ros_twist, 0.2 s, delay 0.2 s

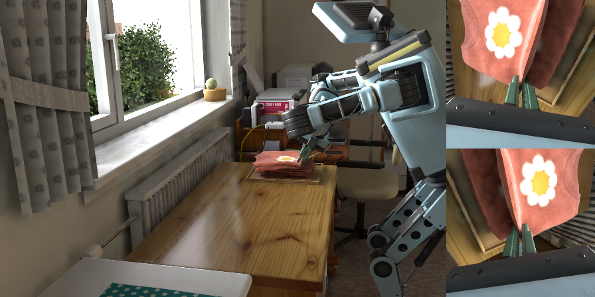R 407 -104 80, 47 3 -88, 88 4 47, 7. L 403 33 80, 48 -1 -88, -88 -2 -48, 8. Base. Camera 211 1768 586, 28 -93 -25, -96 -27 -5

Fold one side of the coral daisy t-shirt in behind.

right_twist: {linear: {x: -0.033, y: 0.000, z: -0.023}, angular: {x: -0.01, y: -0.03, z: 0.00}}
right_gripper: {position: 0.005}
left_twist: {linear: {x: -0.031, y: 0.000, z: -0.022}, angular: {x: 0.00, y: -0.04, z: 0.00}}
left_gripper: {position: 0.006}
cmd_vel: {linear: {x: 0.000, y: 0.000}, angular: {z: 0.00}}
